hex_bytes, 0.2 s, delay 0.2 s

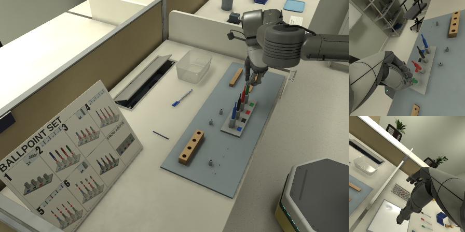R 478 448 1380, 0 100 0, -89 0 46, 104, tips 9 -10 133, 25 112 135, 7 113 135, -11 113 131. L 308 728 977, -5 99 15, -35 -16 92, 5, tips 17 -39 134, 26 -58 135, 7 -62 136, -11 -47 60. Base. Camera 865, 0 69 73, 100 -1 0

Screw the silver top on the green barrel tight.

8008008008008008000008008008008008008008008008008008008008057FD8037FF8E02BEE797FC8228038027DA8018007E3804800800800800800800
